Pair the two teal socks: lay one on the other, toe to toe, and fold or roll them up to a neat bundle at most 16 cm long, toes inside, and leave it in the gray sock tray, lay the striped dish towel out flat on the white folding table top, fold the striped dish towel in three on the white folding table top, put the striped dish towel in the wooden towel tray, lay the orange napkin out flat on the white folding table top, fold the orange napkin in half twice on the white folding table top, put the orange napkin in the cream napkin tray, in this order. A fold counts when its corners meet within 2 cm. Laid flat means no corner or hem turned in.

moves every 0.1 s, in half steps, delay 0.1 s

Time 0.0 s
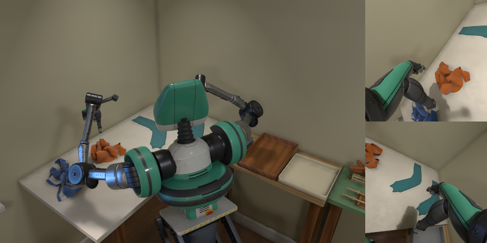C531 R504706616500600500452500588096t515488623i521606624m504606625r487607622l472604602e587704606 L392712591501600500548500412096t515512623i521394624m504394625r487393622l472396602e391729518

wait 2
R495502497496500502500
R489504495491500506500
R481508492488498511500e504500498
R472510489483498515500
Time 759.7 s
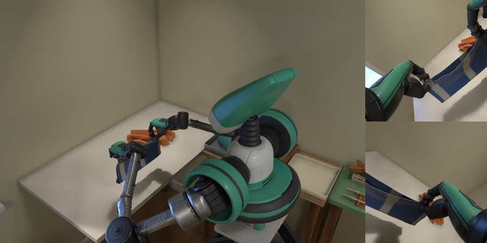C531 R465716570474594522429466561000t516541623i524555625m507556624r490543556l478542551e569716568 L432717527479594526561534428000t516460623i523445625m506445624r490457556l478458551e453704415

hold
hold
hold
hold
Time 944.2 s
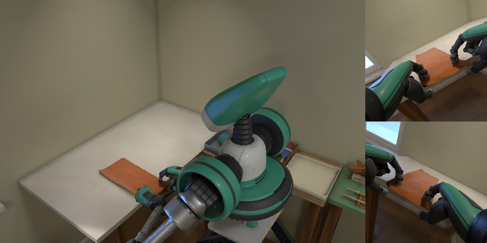C531 R478769544453588497423461550033t515525624i524572625m506574625r490540565l478539559e602731555 L458769520492588546567539437031t516474623i524429625m506427625r490460565l479461558e460715401

R500502500i500499500 Lt500498500i500502500m500502500
Rm500498500 Lt500503500i500499500
Lm500502500
Rt500503500i500497500m500496500 L500502500500500500500t500499500i500503500m500503500
R497502501502500504500t500504500i500495500m500495500 L499504502503498502500t500497500i500504500m500505500
R496502502503500509500i500496500m500495500 L496504502507498504500i500504500
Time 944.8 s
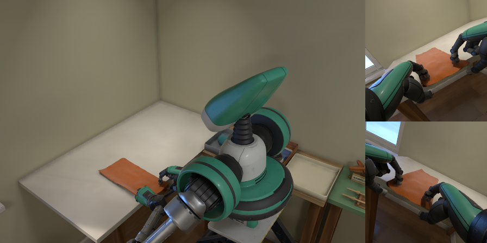C531 R478769544453588497423461550034t515523625i524571626m507573625r490540566l478539560e602731555 L458769520492588546567539437033t515477624i524429625m507428625r490460566l479461559e460715401

R498502503503502509500t500503499m500498499l501500499 L498504503508498505500t500499500i500501500m500501500
R498502503t500508498i500496499m500496499r500500498l501500498 L498504503t500494499i500503499m499503499r500500499l500500499
Rt499500500i500500499m500497500r500500499l501500500 L499504502503500502500t500501500i500501500m499500500r500500501l501500500
R497500501502500501500t500498501i500501500r500500501 L499502502502500501500t500496499i500503499m500503499r500500499
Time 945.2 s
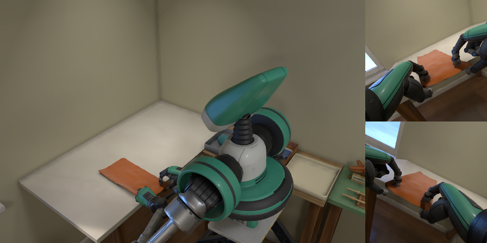C531 R477769544448586499425455550024t515528624i524566625m507569625r490540566l479539559e603732552 L458769520488586551566545440026t515473624i524433625m507430625r490460566l478461559e461716401

Rt500499500i500499500m499499500r500500501 Lt501491498i499505499m500506499r500500497l500499498
R500502500t501506499i500495500m499498499r500501498l500500498 Lt501487497i499506499m500507499r500500497l500500497
Rt500499500i500501500m499500500r499500500l499500500 Lt499504501i500497501m500501501r500500501l500500501
Ri500503500m500499500r500500501l500500501 Lm500501501r500500502l500500502
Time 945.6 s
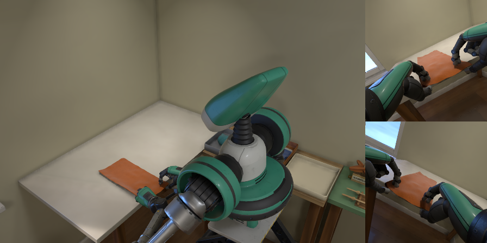C531 R477769544448585500426454549021t515530624i524564625m506567625r490540566l479539559e603732552 L458769520488585551566546440014t516464622i523438624m507433624r490460563l479460557e462717401

Rr500500501l500500501 Lt499511503r500500502l500500502
Rt500499500i500501500m500500501 Lt500503501i500499500m499500501r500500501l500500501
R499500502499500502500t500503500i500496500m500496500 L499502502500500500500t500497500i500504500m500504500
R497500501501502506500t500504500m500495500 L498502503503498502500i500504500
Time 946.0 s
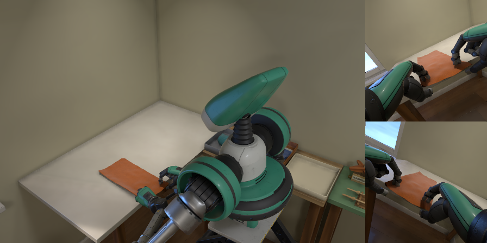C531 R477769544448585500426454549025t515527624i524567625m506567625r490540566l479539560e603732552 L458769520488585551566546440025t515473625i524434625m506432625r490460566l479461559e462717401

R496500502503504507500t500501500i500501500m500499500 L498502503505496503500m500505500
R496500502t500505499i500499500m500497499l500500499 L498502503505498503500t500496499m500501499
R497500501501500503500t501511497i499496499m500494498r500500497l501500497 Lt501490498i500503499m499504499r500499498l500500498
Rt501515495i499492498m500492497 Lt502485496i499506498m499506498r500500497l501500497
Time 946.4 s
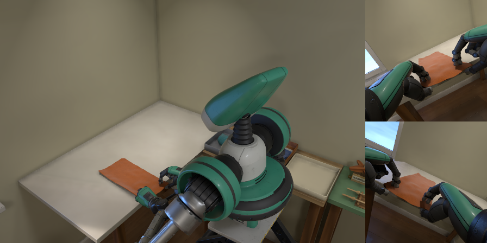C531 R476769545445583502428451550020t515530624i524565625m506565625r490541566l478539559e604733549 L457769521485583554566549443018t515469624i524437625m507436625r490460566l479461560e463718401

Rt501512496r500500497
Rt501506498r500500497l501500498 Lm500506498r500500497l501499497
Rt500501500i500499500m499498500l501500498 Lt499500500i500501500m500504499r500500497
Rt500500501r500500497l500500498 Lt499503501i500500501m500502500l500500498
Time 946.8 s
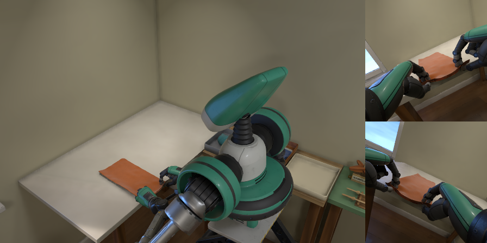C531 R476768545444583502429451550002t516542621i523559624m507560623r490540562l479539556e604733549 L457769521485583554566549443002t517457621i523442624m506438624r490460563l479461556e463718401

Rt500498501i500500501m500499500r500500497l500500498 Lt499505502i500499501m500501501r500500497l500500498
Rt500497501m500499500l500500498 Lt499505502r500499498
R499502502t500501500i500499500m500498500r500501498l500501498 Lt500500501i500501500m500502500l500499499
R495500504499500497500t500507498i500496499m500495499 L496502502497500498500t501493498i500504499m500505499
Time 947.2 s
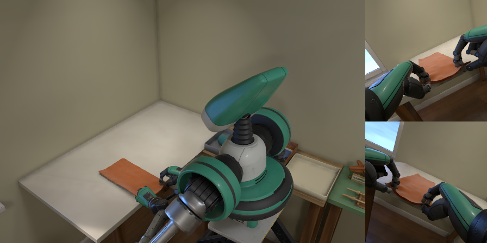C531 R476768545444583502429451549004t516540622i523559625m506560624r490540559l479539554e604733549 L457769521485583554566550443007t515461623i523441625m506438624r490460559l479460554e463718401

R494500506499500494500t501508497r500501498l500501499 L493500503495500497500t501488496i500506498m500507498r499499499l500499499
R495500504499500494500t500508498i499496499m500495499r499501498l500501499 L493500503r499499498l500499498
R496500502i499496499l500501499 L496500502497500498500
R496502502r500501499l500501499 L497500501t500493498r500499498
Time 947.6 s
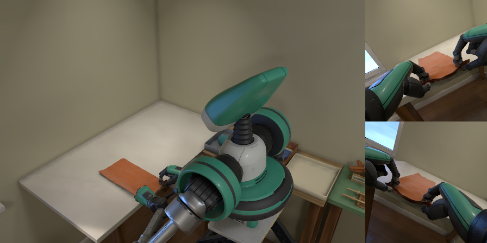C531 R475768545446584502427453550001t516542622i523558625m506558624r490541557l478541552e602733551 L456768522486584552566547442001t516458622i523443624m507441624r490458558l478459552e462717402

Ri500495498m499495498r500502499 Lt500494498
Rt500505498i500495499m500495499 Lt500495498i499503499r500499499
Rt500504499i500496499m500496499 Lt500496498m499504499
Rt499503499i499497499 Lt500497499m499503500
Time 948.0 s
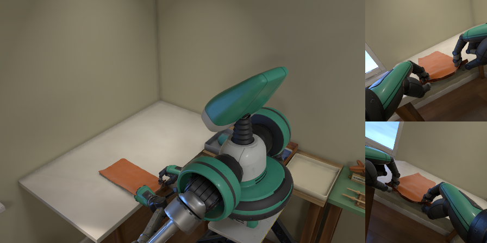C531 R475768545446584502427453550001t517542622i524558625m506558624r490543556l478542551e602733551 L456768521486585552566547442001t516458622i523443624m507441624r490458556l478458551e462717402

Rt499502499
Rt499501500i500498500m500498500 Li500502500
Ri500499500r500499501l501500501
R498500503497498493500t499506498i500497499m499496499 L496502502495502497500t501491497i499505499m500505498
R497498505494496487500t500511496i499494498m499493498 L495500504491504492500t501490496i499506498m500506497
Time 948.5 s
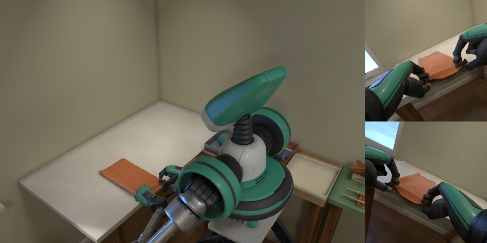C531 R475768545447585501427453550002t517540623i523557625m507558624r490543556l478542551e602733551 L456768522486585551566546441002t516459623i523443625m506441625r490457556l478458551e462717402

R496498507493496486500 L495498504489506491500t501489496
R497498505493496488500r500501499l500500499 L495498504491504492500
R498498503t500511496 L498498503494502494500
R499500502498498496500m500494497 Lt501491497i499505498m499504498
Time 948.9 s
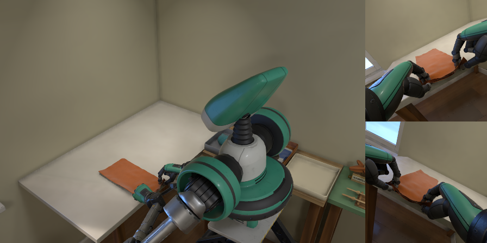C531 R474767546455589496422462549001t516541623i523556625m506556625r490543556l478542551e599730556 L456768522493589546567538436000t516458623i523444625m506442624r490457556l478458551e459715403

Rt500512496i499494498 Lt500494498i500503499m500503499l500500499
R499500502500500500500 Lt500498500i500501500m500501500
Ll500500501
Lr500500501
Lt500497499i500503499m500503499
hold
